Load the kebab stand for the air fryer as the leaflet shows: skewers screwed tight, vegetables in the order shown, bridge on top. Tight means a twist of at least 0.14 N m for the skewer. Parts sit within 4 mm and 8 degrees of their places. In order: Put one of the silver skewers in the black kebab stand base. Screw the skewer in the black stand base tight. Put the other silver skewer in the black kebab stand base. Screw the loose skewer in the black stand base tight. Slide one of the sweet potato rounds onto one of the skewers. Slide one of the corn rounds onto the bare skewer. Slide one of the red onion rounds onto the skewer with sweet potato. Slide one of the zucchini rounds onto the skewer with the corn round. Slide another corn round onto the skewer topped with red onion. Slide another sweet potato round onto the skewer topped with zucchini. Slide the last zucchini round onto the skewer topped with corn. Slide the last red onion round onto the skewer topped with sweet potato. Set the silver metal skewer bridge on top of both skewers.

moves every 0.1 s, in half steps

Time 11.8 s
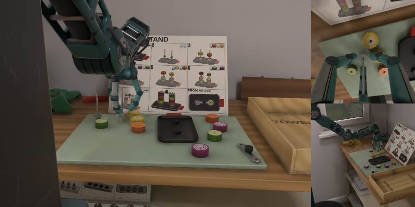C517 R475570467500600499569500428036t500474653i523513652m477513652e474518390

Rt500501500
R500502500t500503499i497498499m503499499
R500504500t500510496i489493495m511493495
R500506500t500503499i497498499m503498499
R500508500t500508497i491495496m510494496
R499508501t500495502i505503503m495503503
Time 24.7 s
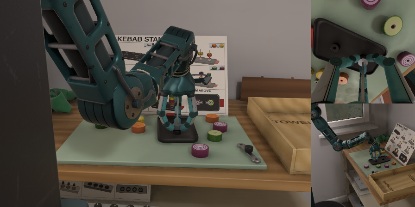C517 R516574437501600501487501401019t500482652i515509652m485509652e482535364

R499502501500508500500i481487488m519487488
Ri481487488m519487488
Ri481487488m519487488
hold
Rt500513494i483490490m517490490
Rt500512494i484491491m516491491
Rt500511495i485491492m515491492
Ri486492492m514492492
hold
Rt500510496i486492493m513492493
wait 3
Ri487492493
Rm513493493
hold
hold
R500500500t500505498i493496497m507496497
Rt500499500i499500500m501500500
Ri501500500m499500500
Rt500499500i501501500m499501500
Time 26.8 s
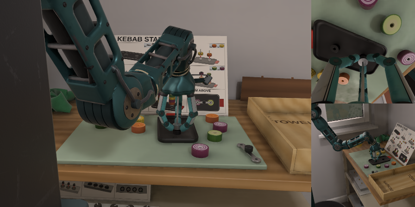C517 R516574437501600501486501401023t500480652i517510652m483510652e482535364

Rt500498500i502501500m498501500
Rt500497500i502501500m498501500
Ri502501500m498501500
Ri502501500m498501500
Rt500499500
hold
Rt500499500m499501500
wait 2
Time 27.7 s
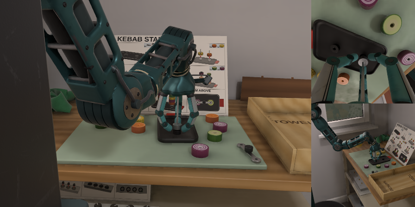C517 R516574437501600501486501401030t500476652i520512652m480512652e482535364

R500500500500486500500
R500500500500462500500
R500500500500442500500
R501500501500436500500
R500500500500436500500
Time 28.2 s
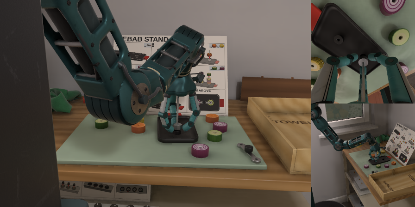C517 R516574438501600501526501403031t500476652i520512652m479512652e485534366

R500500500499434499500
R500500500499434499500
R501500501500434500500
R503500500500436500500
R501500499500450500500
